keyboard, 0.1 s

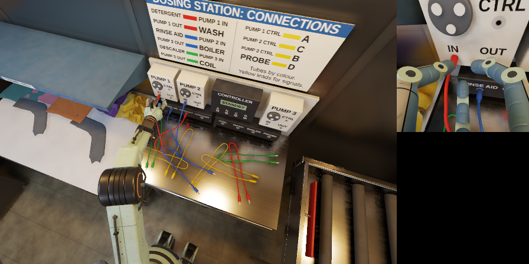R -231 802 632, 11 28 95, 80 55 -25, 26, tips 0 -21 147, 18 10 147, -19 11 147. Base. Camera 1909, -2 88 48, 100 2 0

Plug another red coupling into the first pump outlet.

> d7 r7 s18 e2 middle 1 0 0
